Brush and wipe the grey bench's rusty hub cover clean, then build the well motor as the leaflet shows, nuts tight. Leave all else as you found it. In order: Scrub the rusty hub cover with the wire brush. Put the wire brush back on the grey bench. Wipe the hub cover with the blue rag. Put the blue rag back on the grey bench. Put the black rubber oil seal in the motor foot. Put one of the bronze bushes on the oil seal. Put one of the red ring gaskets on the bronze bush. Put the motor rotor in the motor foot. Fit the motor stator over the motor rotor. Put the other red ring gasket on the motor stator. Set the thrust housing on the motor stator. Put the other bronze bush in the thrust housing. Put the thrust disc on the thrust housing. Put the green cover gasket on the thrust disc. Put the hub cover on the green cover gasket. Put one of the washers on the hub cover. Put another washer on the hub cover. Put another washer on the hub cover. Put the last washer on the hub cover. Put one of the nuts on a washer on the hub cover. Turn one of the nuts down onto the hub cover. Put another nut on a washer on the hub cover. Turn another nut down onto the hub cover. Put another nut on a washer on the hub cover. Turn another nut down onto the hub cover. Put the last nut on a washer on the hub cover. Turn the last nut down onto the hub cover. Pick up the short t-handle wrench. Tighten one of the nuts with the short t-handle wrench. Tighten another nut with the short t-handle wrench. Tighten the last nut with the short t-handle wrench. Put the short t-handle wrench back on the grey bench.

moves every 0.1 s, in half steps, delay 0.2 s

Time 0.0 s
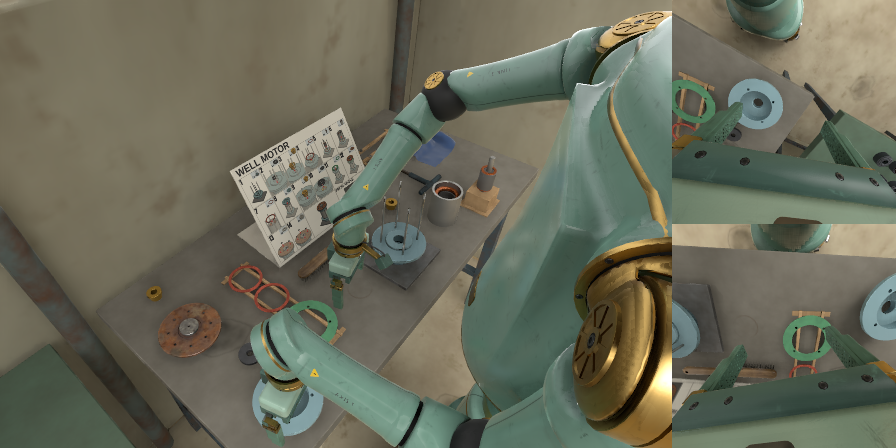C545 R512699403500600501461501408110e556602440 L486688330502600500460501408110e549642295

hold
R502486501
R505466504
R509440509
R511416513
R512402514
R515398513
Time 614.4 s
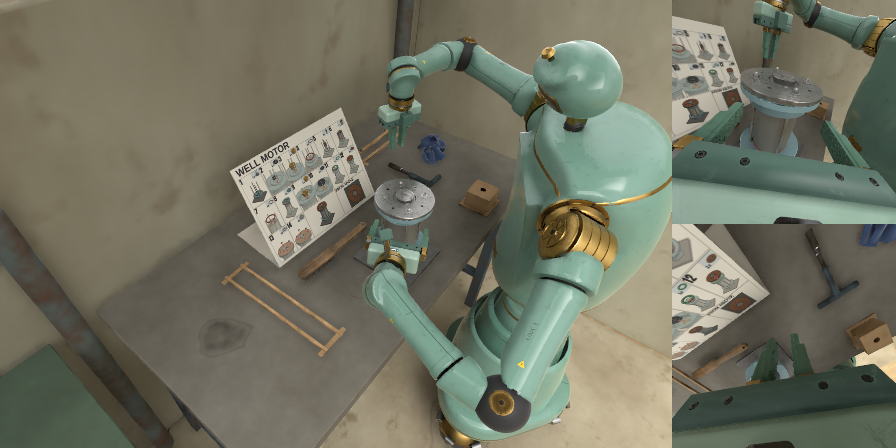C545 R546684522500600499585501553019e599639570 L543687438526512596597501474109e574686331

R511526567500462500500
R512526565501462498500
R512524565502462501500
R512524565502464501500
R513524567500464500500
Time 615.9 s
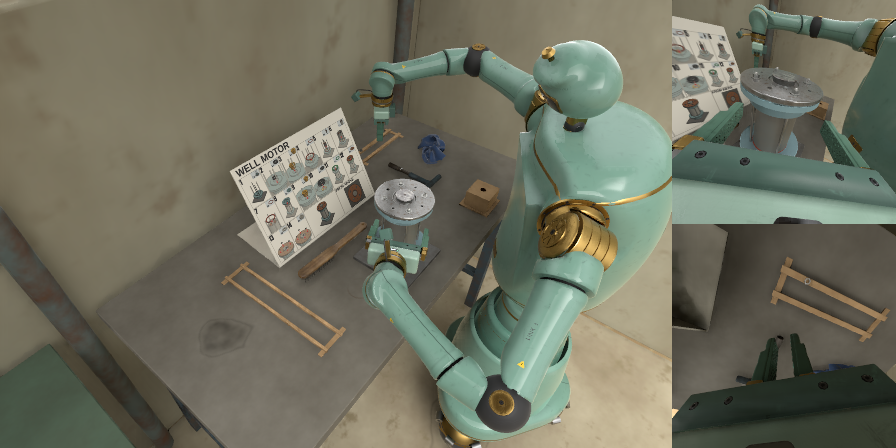C545 R535713572502600499498501600019e608648575 L543687438525512596597501474109e574686331

R453554545500476503500
R465550531502486501500
R479544519
R486538509502498501500
R492528504
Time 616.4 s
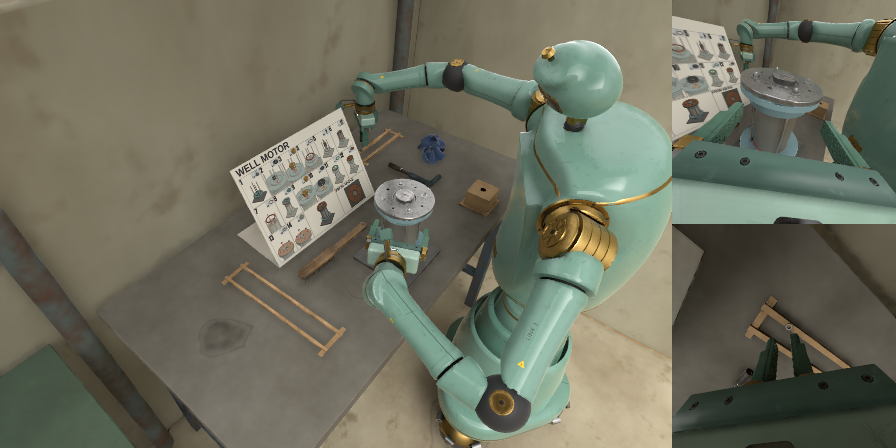C545 R524727583502600499479502598019e594656566 L543688438525512596597501474109e574686331

R497518500
R500508500
R500504500
hold
hold
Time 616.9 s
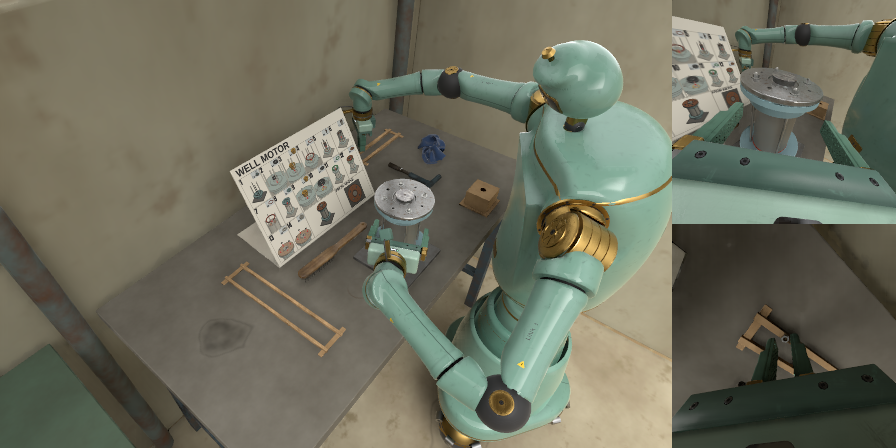C545 R523731584502600499479501598019e592659564 L543687438526512596597501474109e574686331

hold
R499502502
R496506502
R497510500
R500508500
R502506501
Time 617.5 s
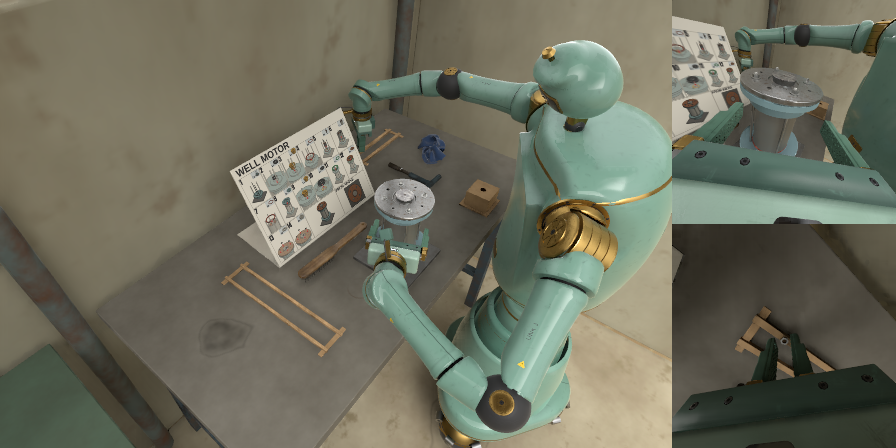C545 R523732584502600499479501598019e591660563 L543688438526512596597501474109e574686331

hold
R500502500
R500500500500500500496
hold
R500500500502500501496
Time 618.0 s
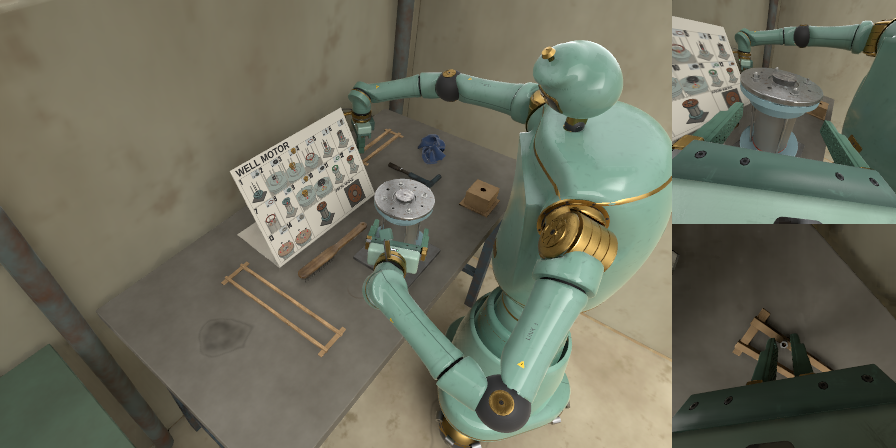C545 R523734584502600499479501598019e590661563 L543688438526512596597501474109e574686331

hold
R501498498500500500497
R503498500
hold
hold
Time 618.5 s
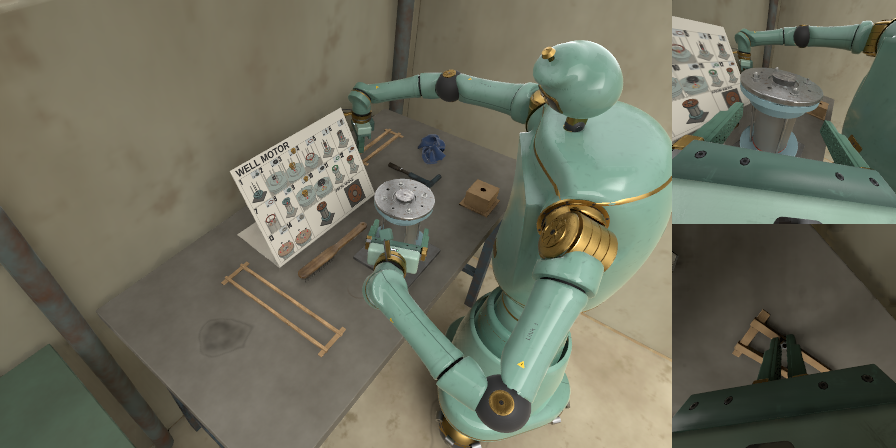C545 R523734584502600500479501598009e591661563 L543688438526512596597501474109e574686331

R500498500500500500497
R500498500500500500505
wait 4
R501496498
R501492498
R500486500
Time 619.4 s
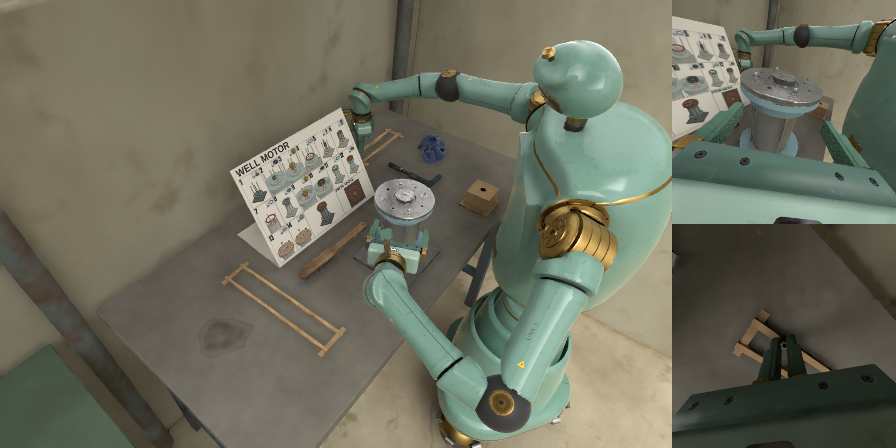C545 R523734584502600500479501598009e591661563 L543688438526512596597501474109e574686331

R502480501
R506474499500494500500
R510468497500488500500
R516460492500480500500
R522454486500474500500
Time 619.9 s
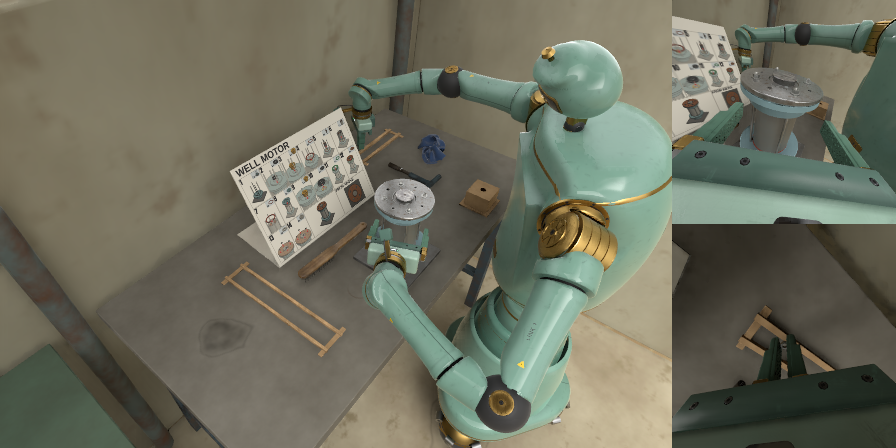C545 R523728583502600500475501597009e593657565 L543688438526512596597501474109e574686331

R531456478498468499500
R537462473498464499500
R538466471498462499500
R538468468498462499500
R538468468498462499500
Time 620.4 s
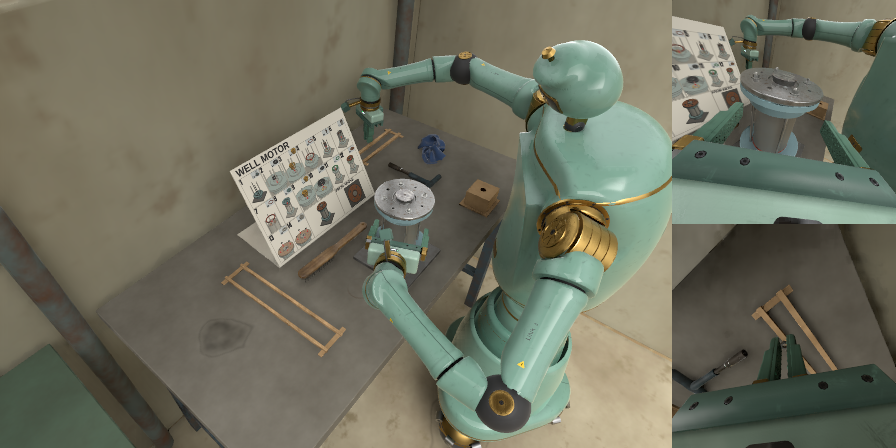C545 R531718578501600501448500585009e604650573 L543687438526512596597501474109e574686331

R538468468498462499500
R538468468498462499500
R538466468498464499500
R540466469498464499500
R540466469498462499500
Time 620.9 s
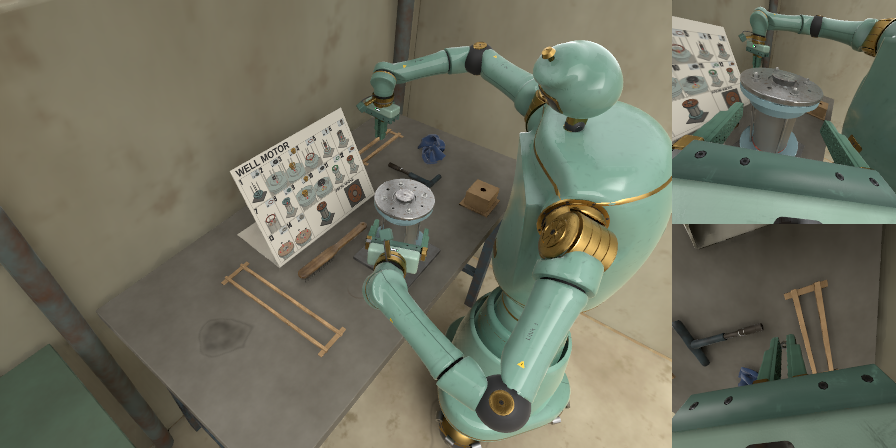C545 R541710569501600501423500563009e614645578 L543688438526512596597501474109e574686331

R538468468500462497500
R538468468501462498500
R538466468500462500500
R536466467498462499500
R530468462498462499500e516482502
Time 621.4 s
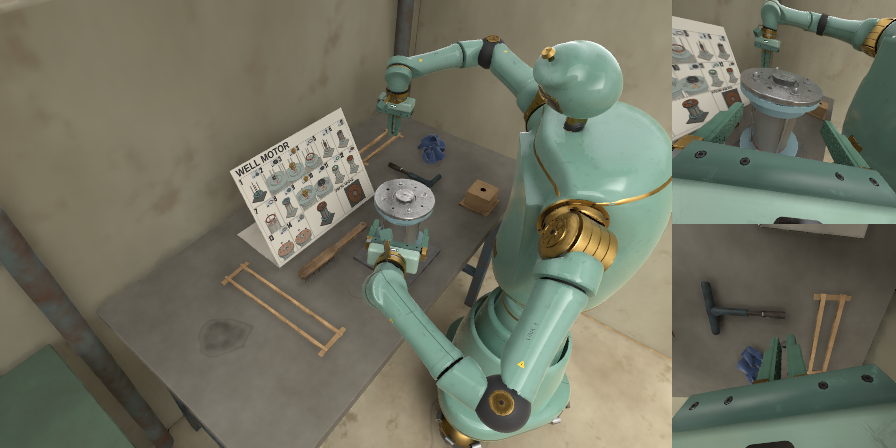C545 R551701561501600501406500534009e622642580 L543688438526512596597501474109e574686331

R523472455498464499500
R517474446498462499500
R514478441500462497500
R509476437500462500500
R509476437500462500500
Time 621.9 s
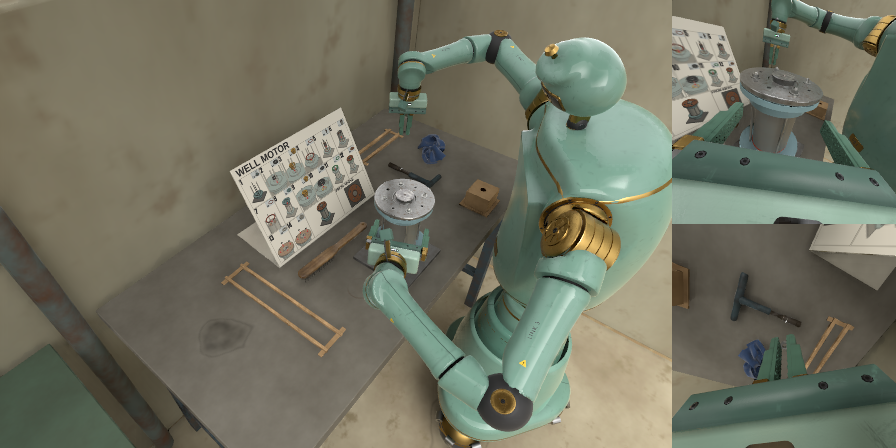C545 R558694548501600501400501500009e623638580 L543688438526512596597501474109e575685331

R512474437500464500500
R512474437498464499500
R510476438498462499500
R510476438498462499500
R510474438500464500500
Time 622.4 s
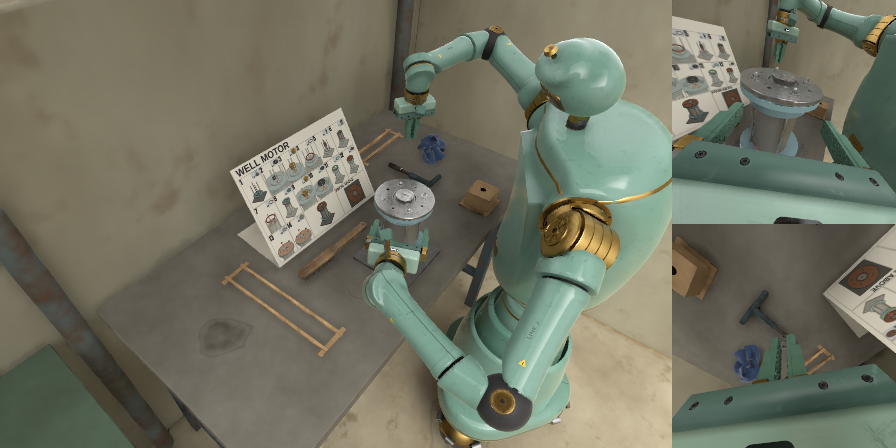C545 R561688532501600502406501466009e617634578 L543688438526512596597501474109e575685331

R510474438500464500500
R510474438498462499500
R512476439498462499500e469472478
R510476438500462500500
R510476438500464500500
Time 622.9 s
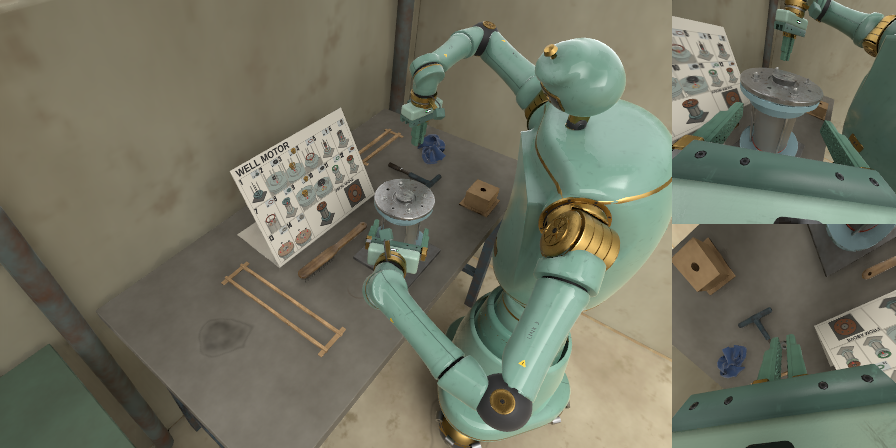C545 R564681516501600502422502437009e608628573 L543688438526512596597501474109e575686331

R509474437498462499500
R510476438497462500500
R510476438497464500500
R510476438500464500500
R510476438500462500500
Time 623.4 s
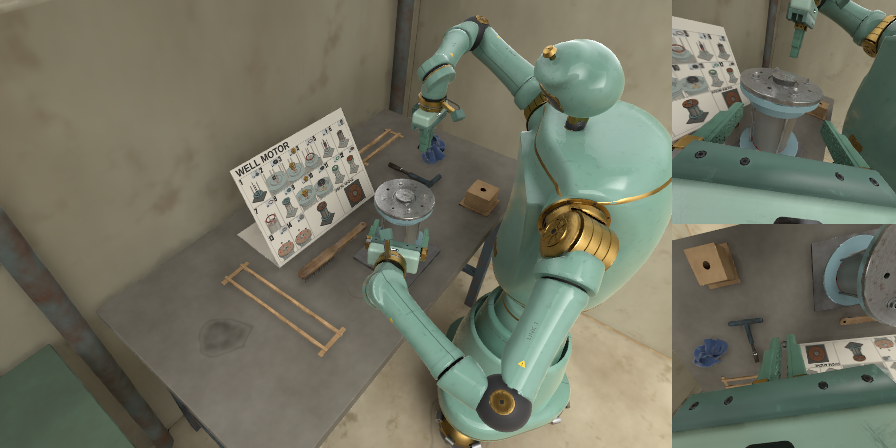C545 R566675500500600502448501415009e599622565 L543687438526512596597501474109e575686331

R510478438498462499500
R505484442498462499500
R499492447500464500500
R495500449500462500500
R491504454497462500500
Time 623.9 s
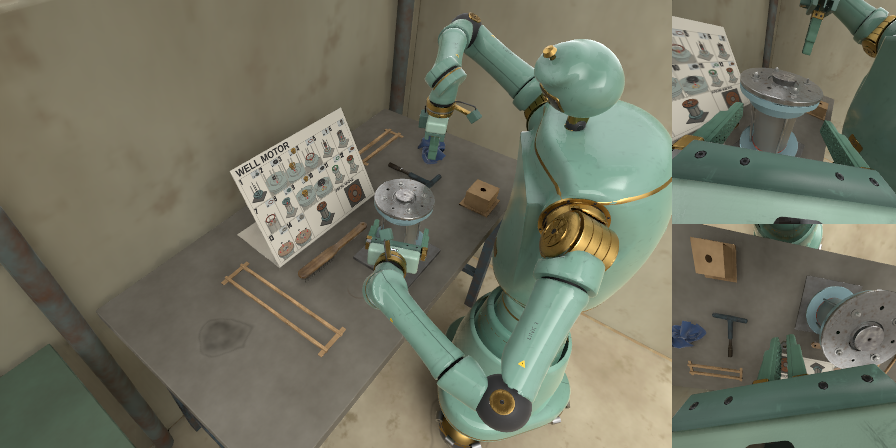C545 R568671486500600502479502402009e589617554 L543688438526512596597501474109e575686331

R490506456497462500500
R487506456500464500500
R487506453500464500500
R487504453499464502500
R487504456499464502500
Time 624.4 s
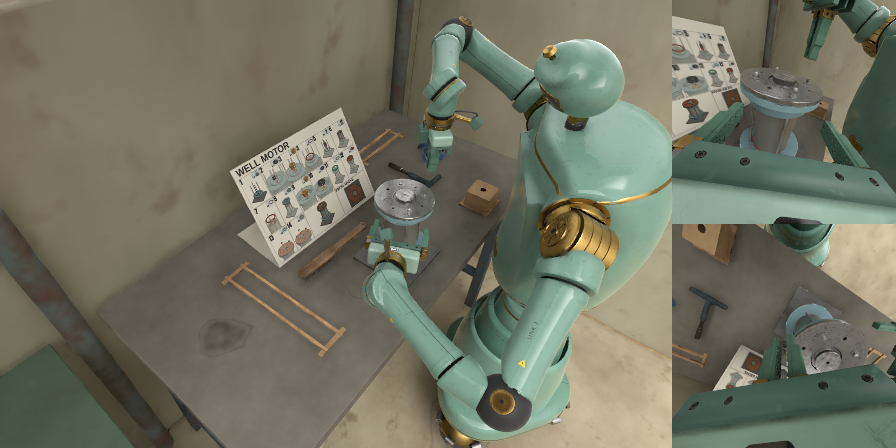C545 R565672474500600501513501401009e582616543 L543688438526512596597501474109e575686331

R489506457500464500500
R491510461500474500500
R492512467499484502500
R495514476499492502500
R499516484
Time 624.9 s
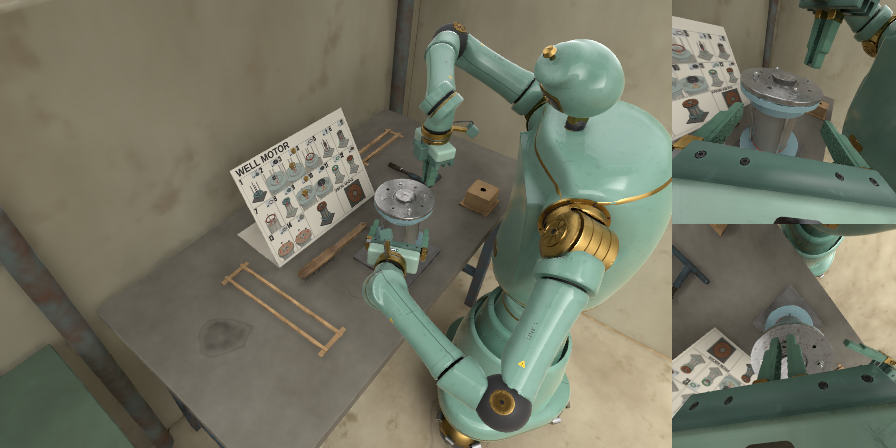C545 R561674464499600501538501408009e576616533 L543688438526512596597501474109e575686331

R500514493
R500510497
R500506500
hold
hold
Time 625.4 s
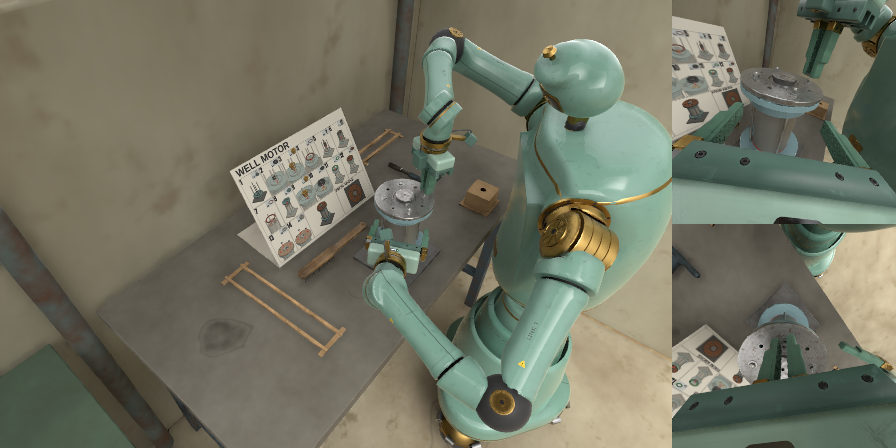C545 R561678462499600501540501408009e575618532 L543687438526512596597501474109e575686331

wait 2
R503500500
R501502498
R501502498
hold
R502502501
hold
R500504500
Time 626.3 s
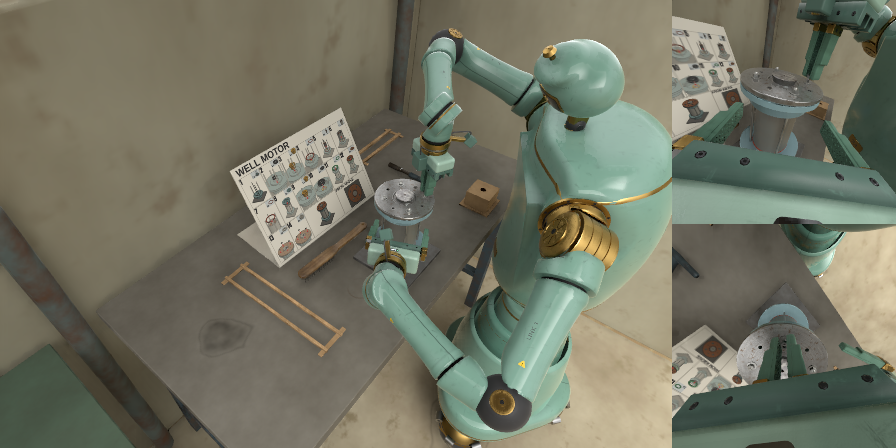C545 R561678462499600501540501408009e574618531 L543688438526512596597501474109e575686331

R501504498
R501504498
hold
R503502500
hold
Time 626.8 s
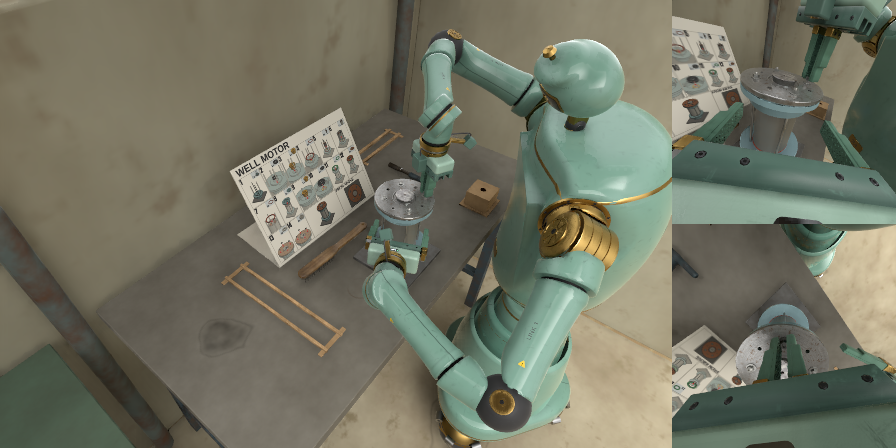C545 R561679462499600501540501408009e574619531 L543687438526512596597501474109e575686331

hold
R502502501500512500500
R503502500500524500500
R503502500500540500500
R503502500500552500500
R501502498500568500500
R501502498498580499500
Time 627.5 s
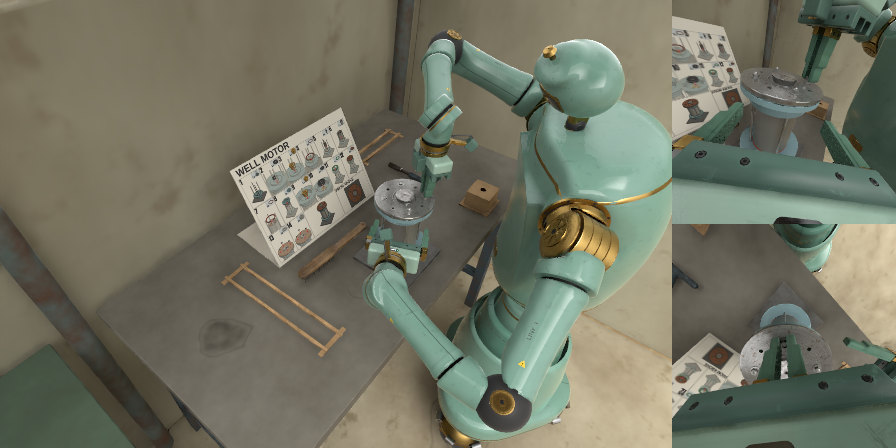C545 R561679461498600501520501402009e574620531 L543688438526512596597501474109e575686331

R501502498498588499500
R501502498500594500500
R501502498500596500500
R500502500500596500500
R500502500500596500500
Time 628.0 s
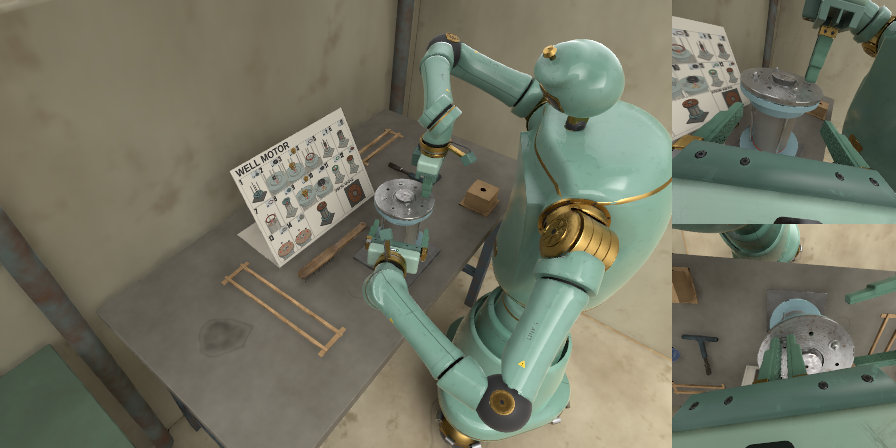C545 R561679459499600502448501415009e573622531 L543688438526512596597501474109e575686331

R500502500500596500500e493522500
R500502500500596500500
R500502500498596499500
R500502500498596499500
R500502500501596498500
